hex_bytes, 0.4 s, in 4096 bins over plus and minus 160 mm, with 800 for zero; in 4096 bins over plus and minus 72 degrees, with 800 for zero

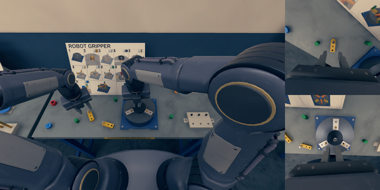R -26 509 311, 0 100 0, 99 0 12, 16. L -286 553 306, 0 100 0, 86 0 51, 38. Base. Head 0 54. Camera 647, 0 81 58, 100 0 0

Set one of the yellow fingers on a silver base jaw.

756C6D8A08038015BDD2E7F281B972800800800A8B800800800800800
